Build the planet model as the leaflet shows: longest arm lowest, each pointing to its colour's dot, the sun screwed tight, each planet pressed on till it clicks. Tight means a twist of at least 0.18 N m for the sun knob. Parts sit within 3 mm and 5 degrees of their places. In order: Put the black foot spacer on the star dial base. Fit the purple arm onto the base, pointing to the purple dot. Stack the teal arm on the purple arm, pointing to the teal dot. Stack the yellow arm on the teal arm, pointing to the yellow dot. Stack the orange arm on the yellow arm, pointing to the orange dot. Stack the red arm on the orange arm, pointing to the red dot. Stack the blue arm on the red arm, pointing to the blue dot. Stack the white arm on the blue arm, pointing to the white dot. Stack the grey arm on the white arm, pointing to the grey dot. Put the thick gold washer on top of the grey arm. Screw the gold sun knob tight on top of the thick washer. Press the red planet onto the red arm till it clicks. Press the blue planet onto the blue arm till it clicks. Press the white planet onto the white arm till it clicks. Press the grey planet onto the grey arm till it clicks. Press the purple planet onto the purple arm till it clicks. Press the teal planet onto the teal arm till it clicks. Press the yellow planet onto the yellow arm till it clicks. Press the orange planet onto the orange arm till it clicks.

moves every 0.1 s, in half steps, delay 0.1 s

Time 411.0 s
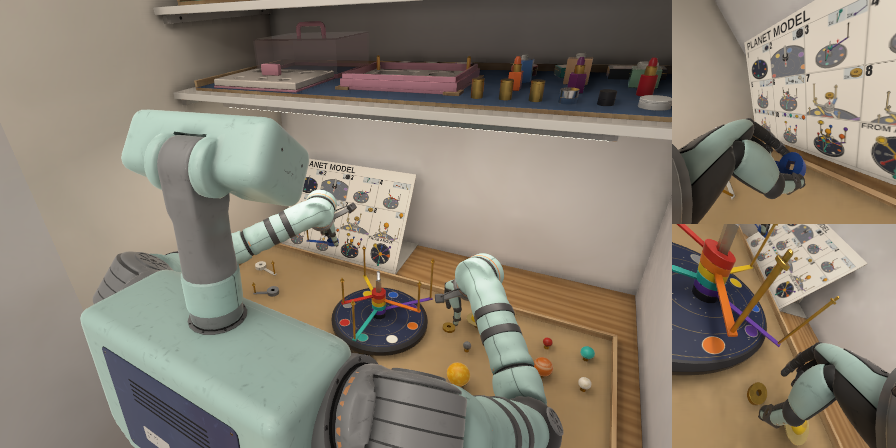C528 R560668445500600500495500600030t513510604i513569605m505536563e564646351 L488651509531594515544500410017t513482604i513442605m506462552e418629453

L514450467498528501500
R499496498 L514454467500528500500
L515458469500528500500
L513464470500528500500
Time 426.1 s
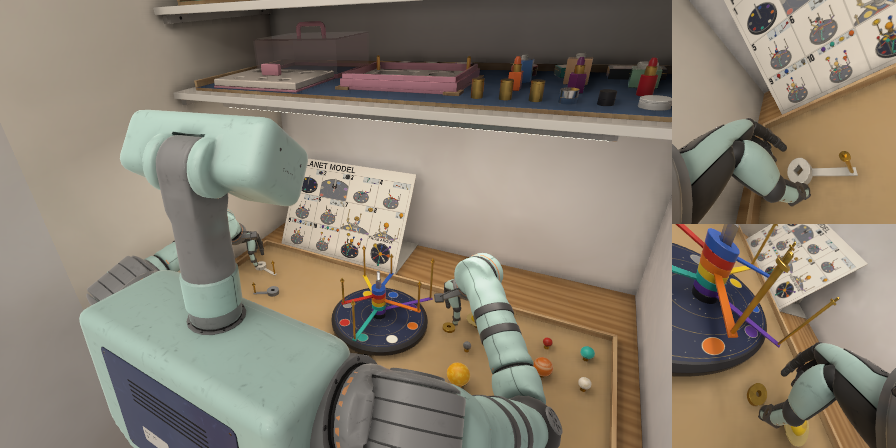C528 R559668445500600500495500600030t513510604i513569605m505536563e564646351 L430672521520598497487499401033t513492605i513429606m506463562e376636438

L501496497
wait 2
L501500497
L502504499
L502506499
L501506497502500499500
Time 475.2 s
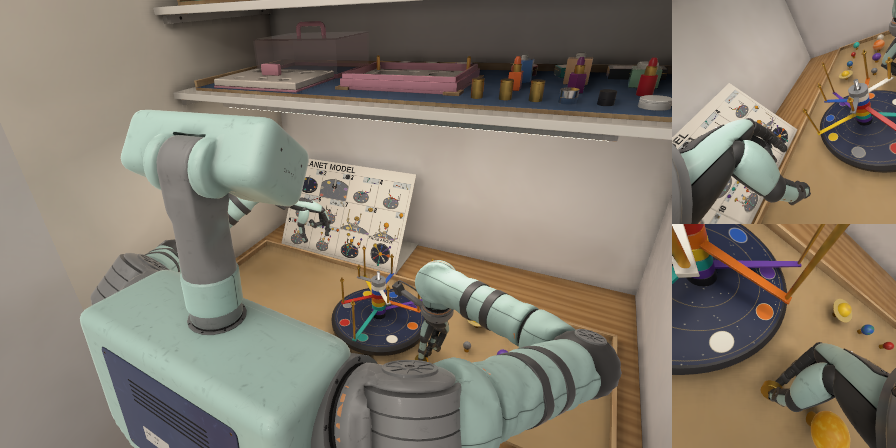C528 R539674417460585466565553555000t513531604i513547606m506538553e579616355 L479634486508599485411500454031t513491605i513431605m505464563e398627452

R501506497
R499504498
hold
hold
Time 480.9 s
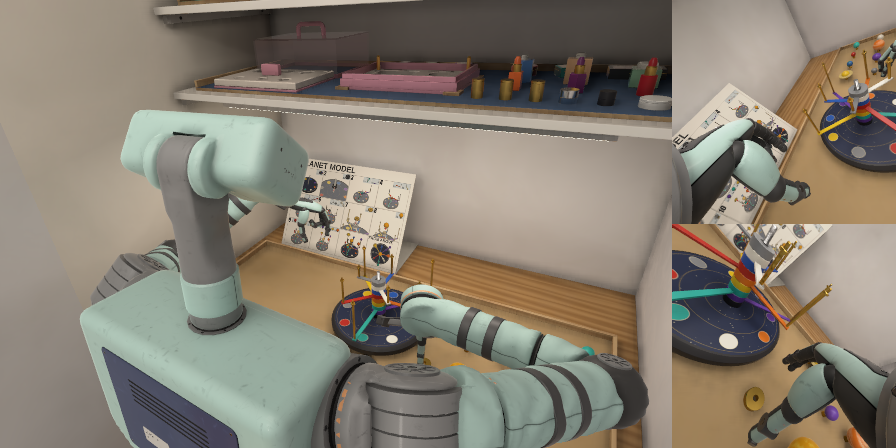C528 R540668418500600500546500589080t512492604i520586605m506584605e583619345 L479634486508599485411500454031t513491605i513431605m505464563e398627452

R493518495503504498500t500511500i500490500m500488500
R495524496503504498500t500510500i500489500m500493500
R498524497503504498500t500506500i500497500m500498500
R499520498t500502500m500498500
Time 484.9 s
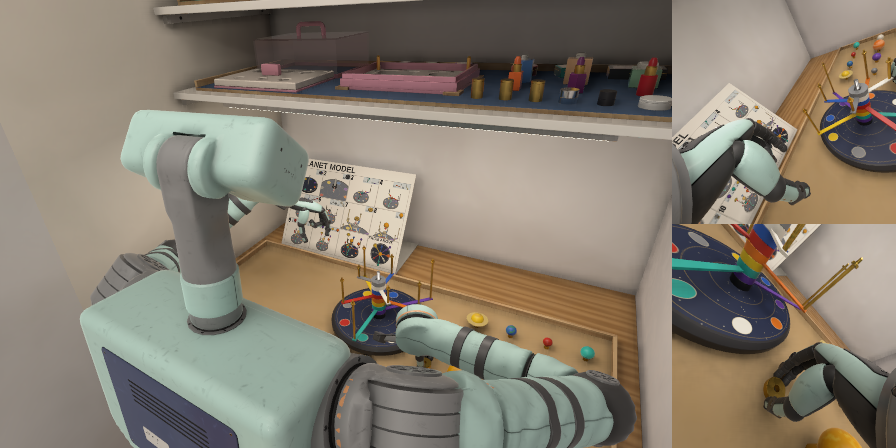C528 R539678417500600501551500586023t513520604i521557606m506557605e581626344 L479634486508599485411500454031t513491605i513431605m505464563e398627452

R501486497
R501486497
R499490498
hold
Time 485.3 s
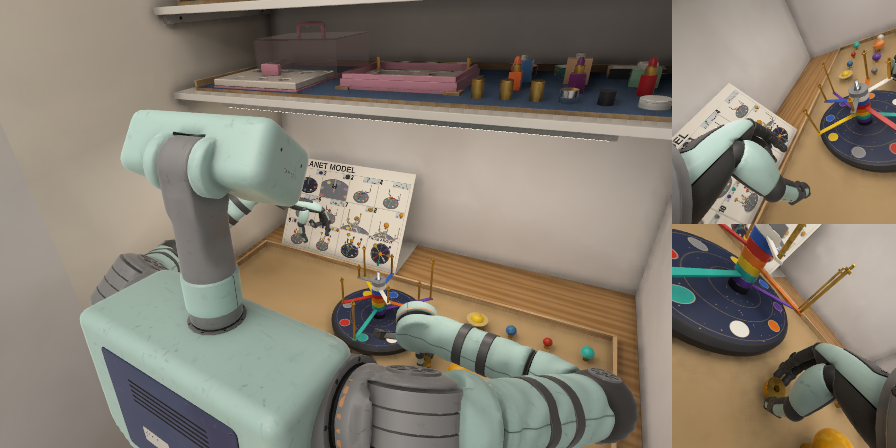C528 R539676417500600501550500586023t513520604i521557606m506557605e581625344 L479634486508599485411500454031t513491605i513431605m505464563e398627452

hold
hold
R499486498
R500470500500498500500
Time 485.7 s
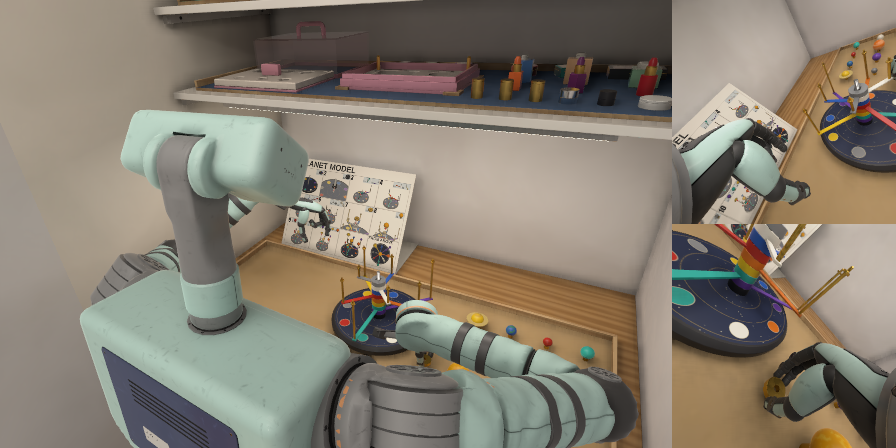C528 R539675417500600501551500586023t513520604i521557606m506557605e581625344 L479634486508599485411500454031t513491605i513431605m505464563e398627452

R500444500
R498424501499496498500
R496416505499494498500
R492414507500494500500
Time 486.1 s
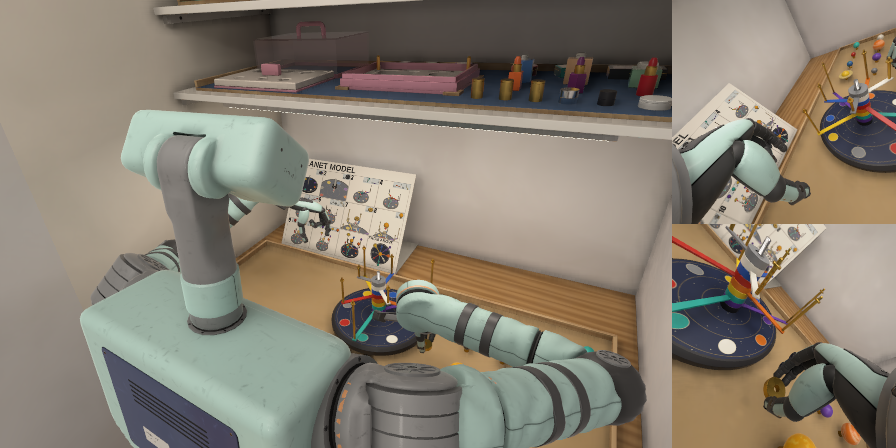C528 R539662418500600501548499588023t513520604i521556606m506557605e583618346 L479634486508599485411500454031t513491605i513431605m505464563e398627452

R490414510500494500500
R487416514500492500500
R481422524500488500500
R477432536500484500500
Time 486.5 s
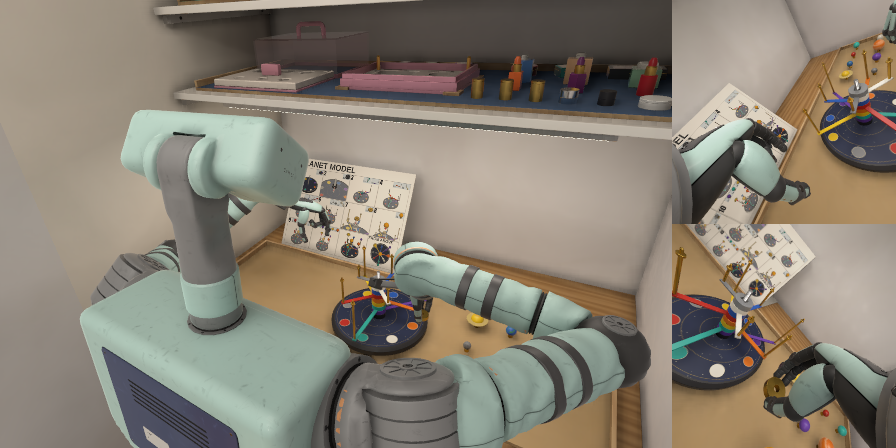C528 R536644421500600501543499590023t513520604i521556606m506557605e584606350 L479634486508599485411500454031t513491605i513431605m505464563e398627452

R468448550500478500500
R461464561500474500500
R459478566500476500500
R458488569503480501500
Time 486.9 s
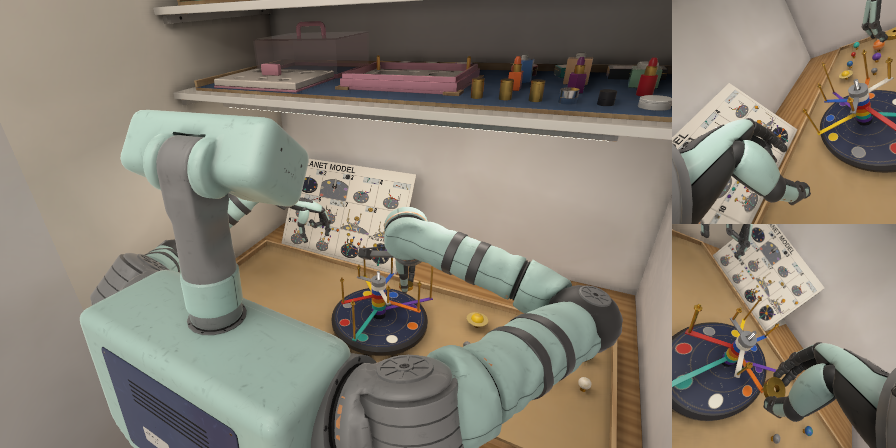C528 R529634433500600500527500596023t513520604i521556606m506557605e579601360 L479634486508599485411500454031t513491605i513431605m505464563e398627452

R458496569503484501500
R459502566502486499500
R465508556503490501500
R475516541503494501500
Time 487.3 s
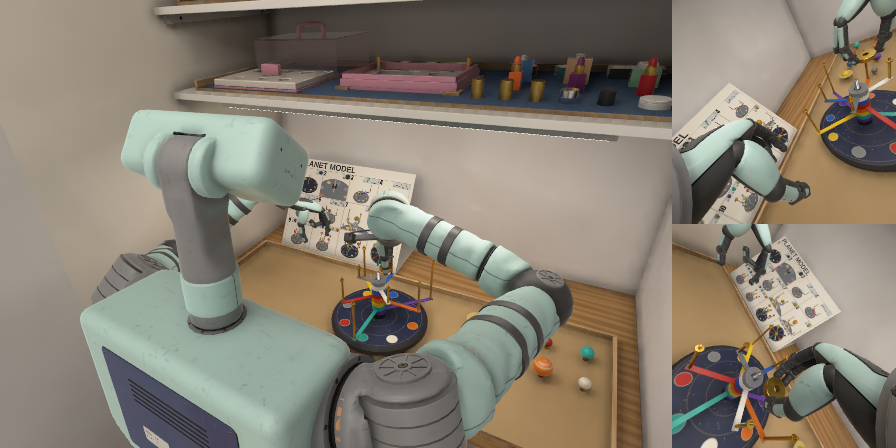C528 R520634449500600500515500599023t513520604i521556606m506557605e570603373 L479634486508599485411500454031t513491605i513431605m505464563e398627452

R486518524502496499500
R495516507
R499508498
R501500497503500501500
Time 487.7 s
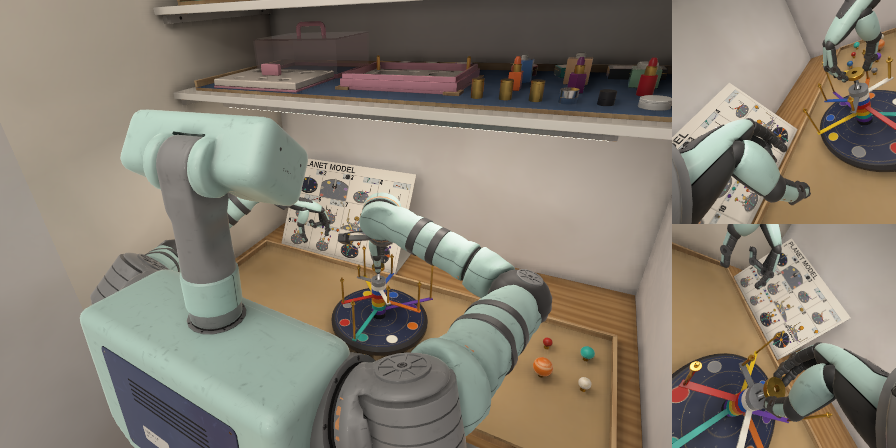C528 R517638454501600500513500599023t513520604i521556606m506557605e565605377 L479634486508599485411500454031t513491605i513431605m505464563e398627452

R501498497
hold
hold
R501500497
R501502497
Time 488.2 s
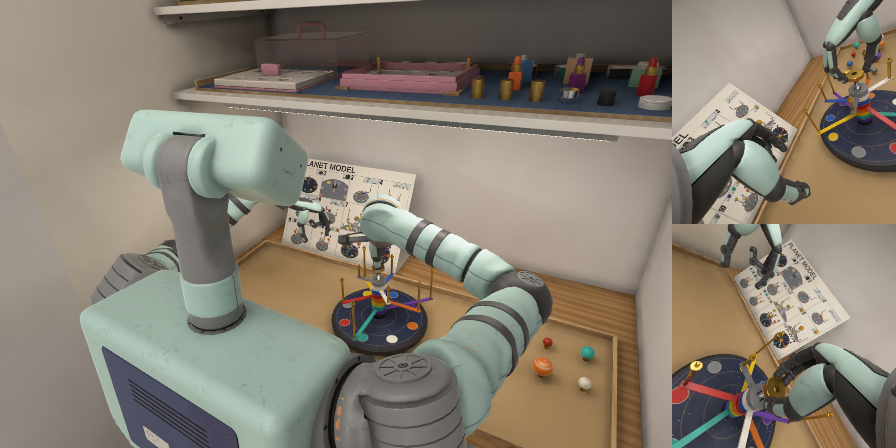C528 R517638454500600501513499599023t513520604i521556606m506557605e565606377 L479634486508599485411500454031t513491605i513431605m505464563e398627452

R500504496
R500508496
R501508497
R501508497
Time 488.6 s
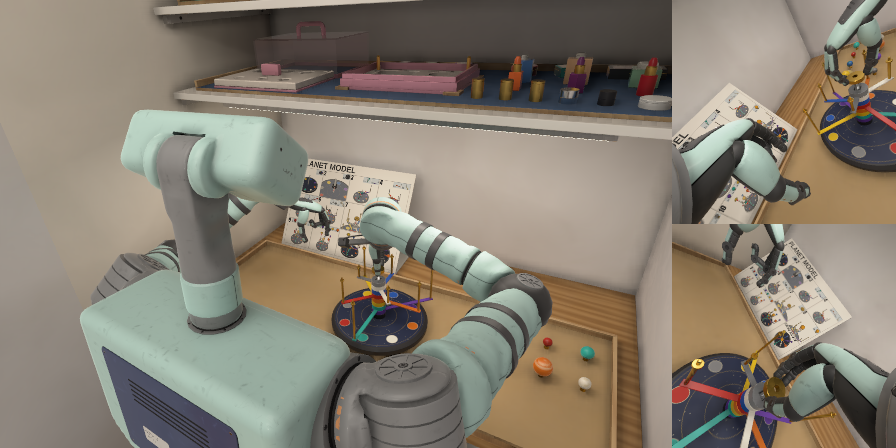C528 R517640454500600501513499599023t513520604i521556606m506557605e565607377 L479634486508599485411500454031t513491605i513431605m505464563e398627452

R500508496
R500508496
R501508497
R501508497
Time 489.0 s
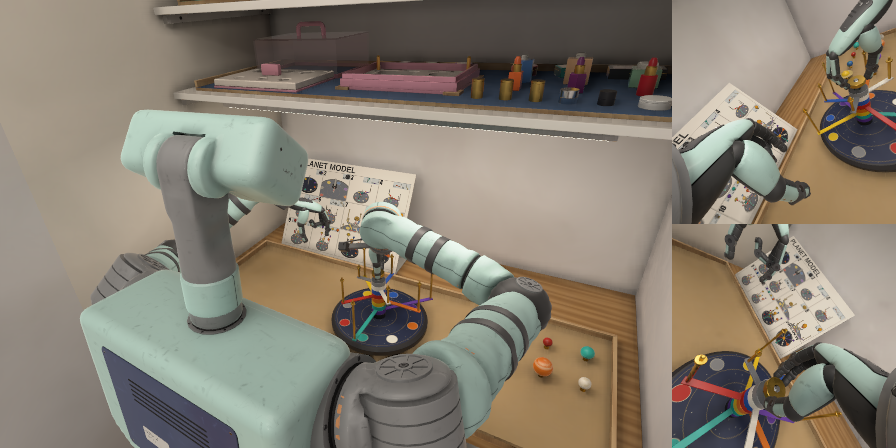C528 R517642454500600501513499599023t513520604i521556606m506557605e565609376 L479634486508599485411500454031t513491605i513431605m505464563e398627452

R501508497
R501506497
R501504497
hold
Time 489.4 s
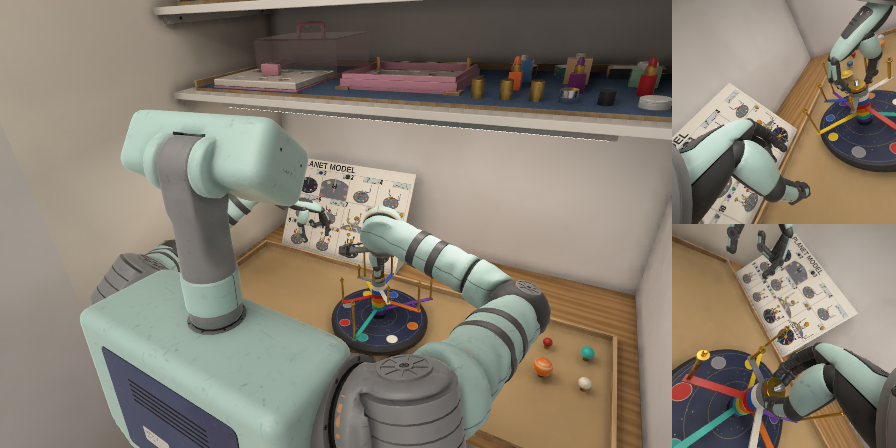C528 R517645454500600501513499599023t513520604i521556606m506557605e565610376 L479634486508599485411500454031t513491605i513431605m505464563e398627452

R500498496
hold
hold
Rt500511497
Rt500505499i499497499m500498499
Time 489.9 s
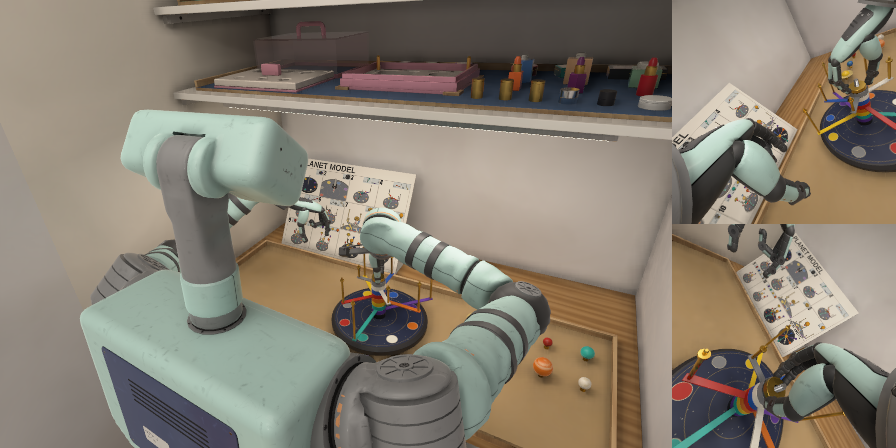C528 R517645454500600501513499599023t513520604i521556606m506557605e565611376 L479634486508599485411500454031t513491605i513431605m505464563e398627452

Rt500499500i500501500m500501500
hold
Rt500498500i500502500m500502500
R501498497t500498500i500502500m500502500
Rt500496500i500505500m500505500
Rt500490500i500511500m500510500
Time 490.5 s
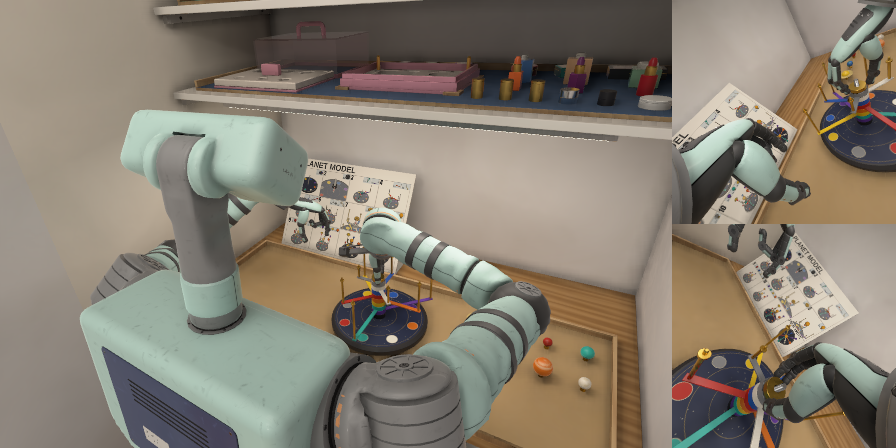C528 R517645454500600501513499599028t513518604i521559606m506559605e565611376 L479634486508599485411500454031t513491605i513431605m505464563e398627452

Rt500486500i500515500m500515500
Rt500487500i499514500m500514500
Rt500492500
hold
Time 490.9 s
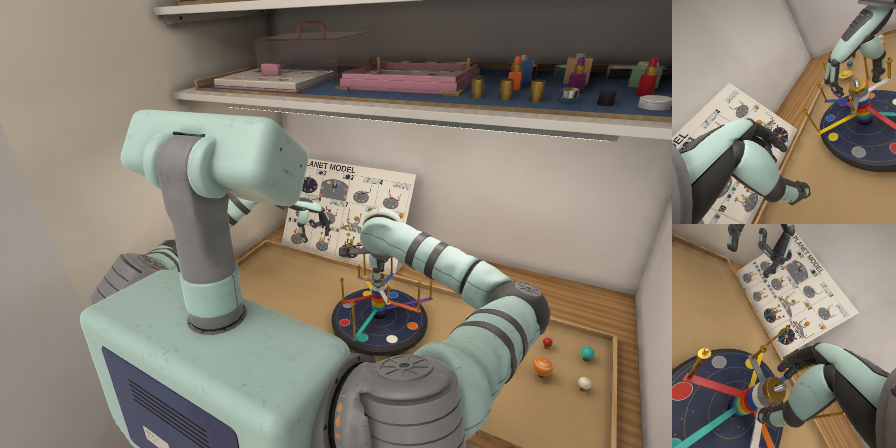C528 R517645454500600501513499599054t512506604i521573606m506572605e565611376 L479634486508599485411500454031t513491605i513431605m505464563e398627452

hold
hold
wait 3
R501488497
R502474495
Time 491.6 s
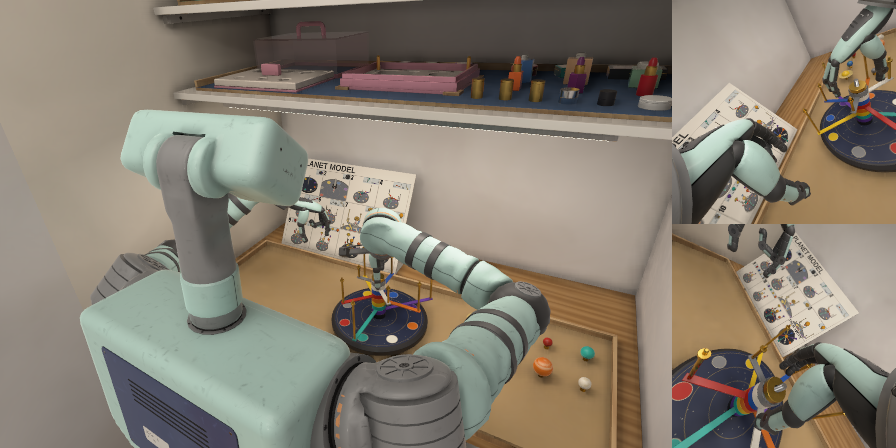C528 R517645454500600501513499599062t512502604i520576606m506576605e565611376 L479634486508599485411500454031t513491605i513431605m505464563e398627452

R509456483500496500500
R518440471498494501500
R529448454498492501500
R539466439500488500500
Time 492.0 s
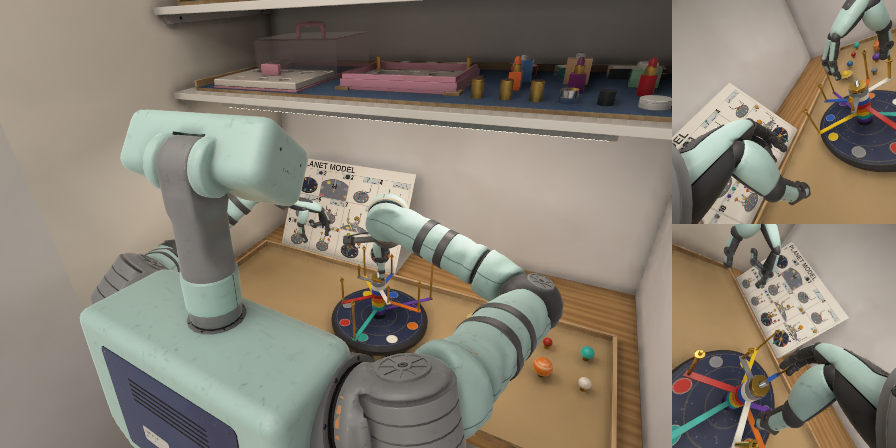C528 R520635450500600500510500600062t512502604i520577606m506577605e568606374 L479634486508599485411500454031t513491605i513431605m505464563e398627452

R542480440500488500500
R537490447498490501500
R527494462498492501500
R516498475
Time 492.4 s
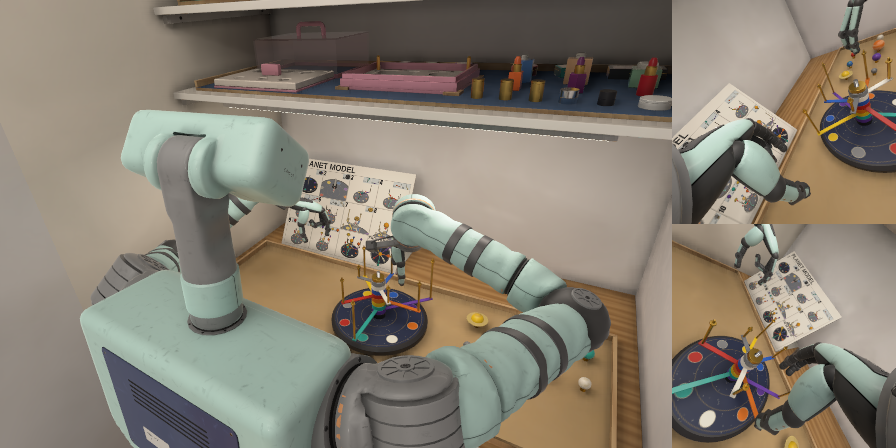C528 R528632438500600501501499600062t512502604i520577606m506577605e577604363 L479634486508599485411500454031t513491605i513431605m505464563e398627452

R507498487
R502498495
hold
hold
R500498496500498500500
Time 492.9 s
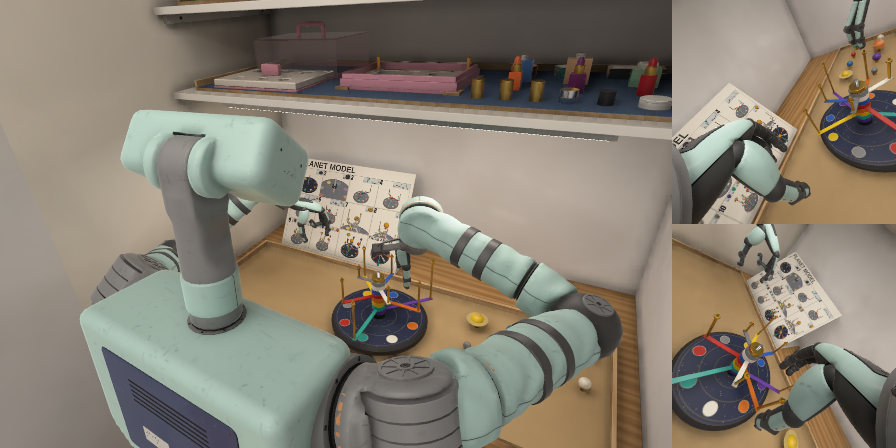C528 R529632436500600500500500600062t512502604i520577606m506577605e579604359 L479634486508599485411500454031t513491605i513431605m505464563e398627452

R503504489497492499500e498522497
R508514477490480499500e499546489
R517524461486466499500e497568479
R529536445483452498500e496590463
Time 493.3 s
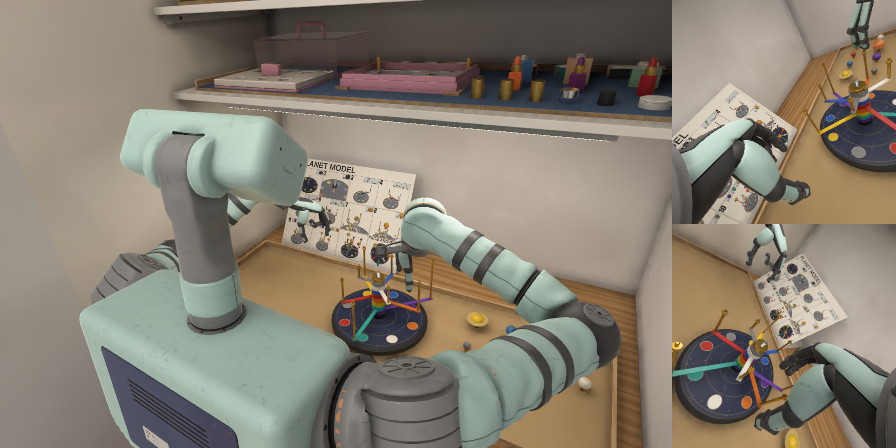C528 R530634434500600497493503600062t512502604i520577606m506577605e579608358 L479634486508599485411500454031t513491605i513431605m505464563e398627452

R540542432485440502500e489604451
R553548422491432505500e483610436
R561552416499430507500e475604427
R562550415509436509500e470592423
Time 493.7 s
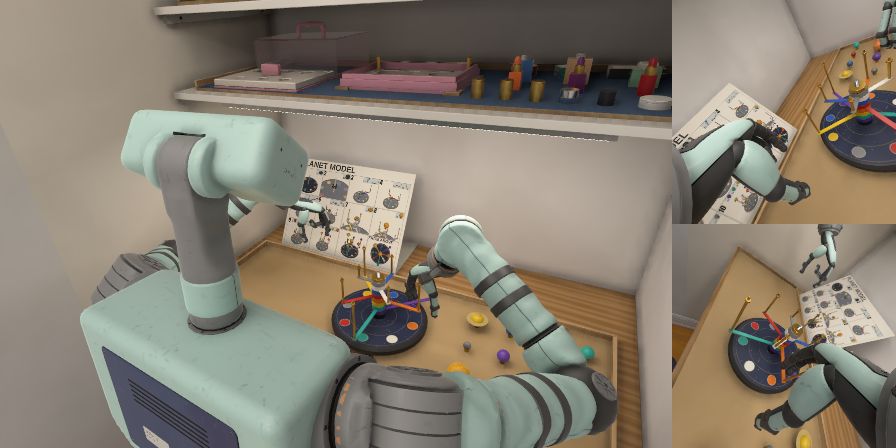C528 R539643420503599488451512586062t512502604i520577606m506577605e577630347 L479634486508599485411500454031t513491605i513431605m505464563e398627452

R556546420514448508500e469572428
R544538434512460505500e473550444
R527524458510474501500e483528466
R513510482e493512488
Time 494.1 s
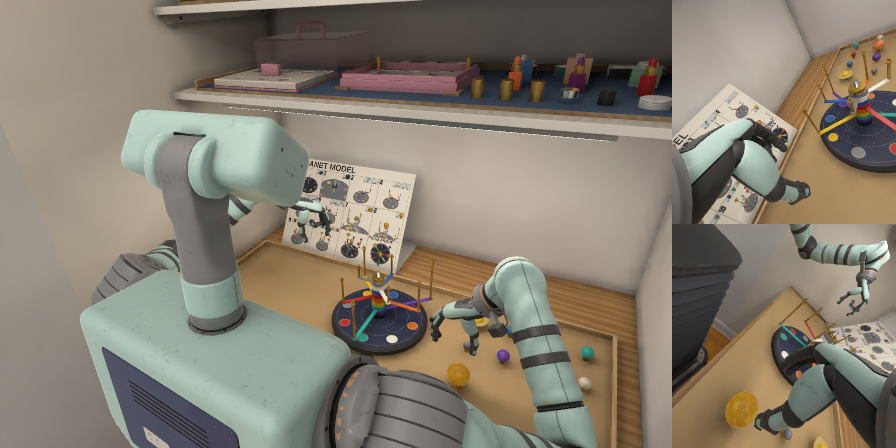C528 R551654403499600498420500560062t512502604i520577606m506577605e571647330 L479634486508599485411500454031t513491605i513431605m505464563e398627452

hold
hold
hold
R498504497
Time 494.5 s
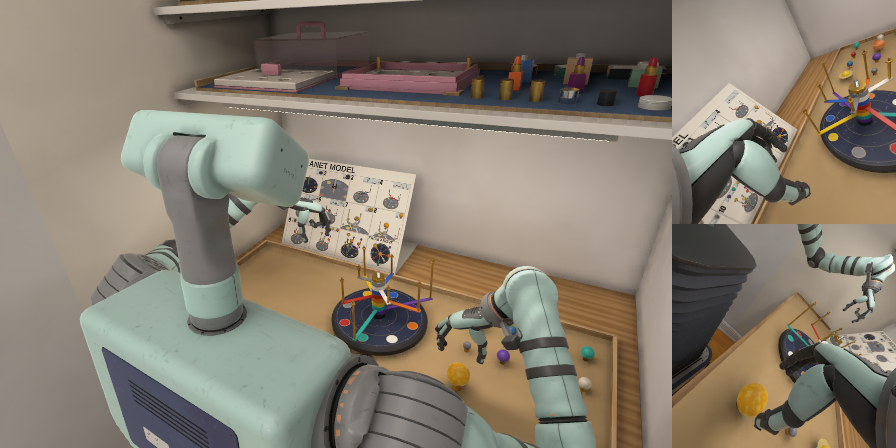C528 R553655402500600500418500557062t512502604i520577606m506577605e570649328 L479634486508599485411500454031t513491605i513431605m505464563e398627452

R498516497
R499534498
R499548498500498500500
R500546496
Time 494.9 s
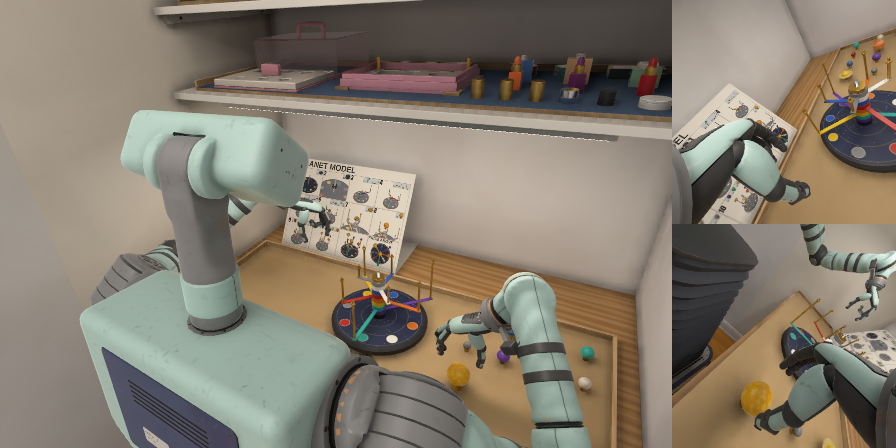C528 R553660401499600500418500557062t512502604i520577606m506577605e568652327 L479634486508599485411500454031t513491605i513431605m505464563e398627452

R500538496e470526496
R498526497
R496514497
R499504498
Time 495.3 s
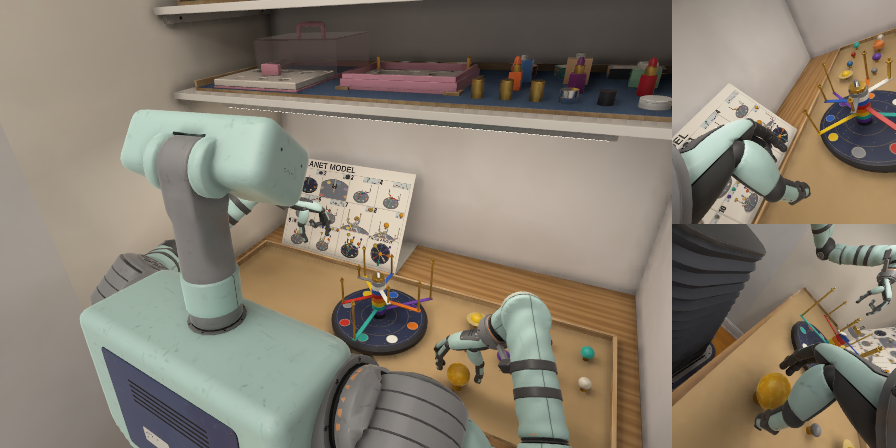C528 R553669401499600500417499556062t512502604i520577606m506577605e562657326 L479634486508599485411500454031t513491605i513431605m505464563e398627452

hold
hold
hold
R500498500t500505500i500497500m500495500
R503498501
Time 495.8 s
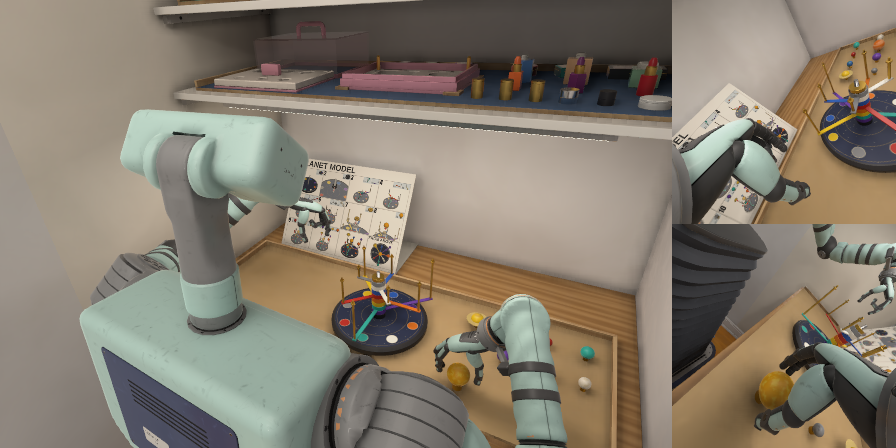C528 R553670401500600500417500556062t512502604i520577606m506577605e561657326 L479634486508599485411500454031t513491605i513431605m505464563e398627452

R503498501t500505500i500497500m500495500
Rt500505500i500497500m500495500
Rt500505500i500497500m500495500
Ri500497500m500495500
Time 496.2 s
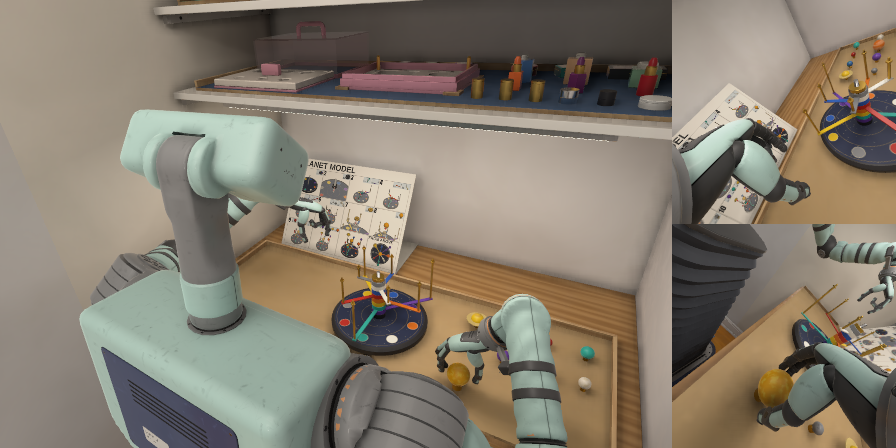C528 R553670402500600500417500556052t513507604i520573606m506571605e561657326 L479634486508599485411500454031t513491605i513431605m505464563e398627452

Rt500504500i500497500m500495500
Rt500504500i500496500m500495500
Rt500504500m500495500
Rt500499500i500496500m500501500
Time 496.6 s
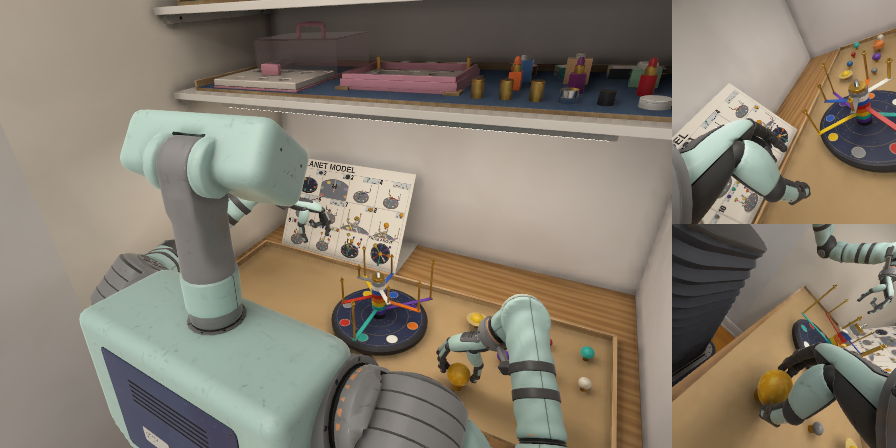C528 R553670402500600500417500556043t513512605i520569606m506566605e561657326 L479634486508599485411500454031t513491605i513431605m505464563e398627452

Ri500495500m500501500
Ri500495500
Ri500500499m500499500
Rt500508499i500497499m500496499
Rt501516498i500494499m499492498
